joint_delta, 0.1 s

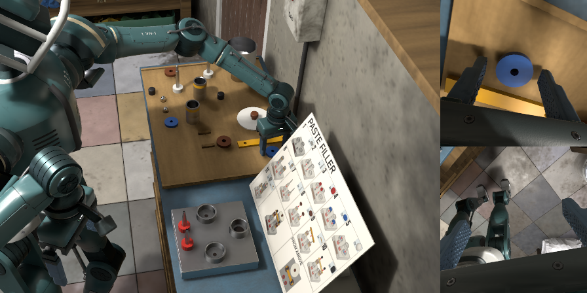R joints 118 70 -83 125 -62 110 -119, 310 -279 389, 0 0 -100, 0 -100 0, 110. L joints 75 49 -102 55 95 -65 -46, 532 444 29, 0 1 -100, -79 -62 0, 62. Torso joints 488. Base. Camera 695 -754 1227, -19 68 -71, 95 30 3

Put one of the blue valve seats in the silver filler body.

L500500500501500500500460
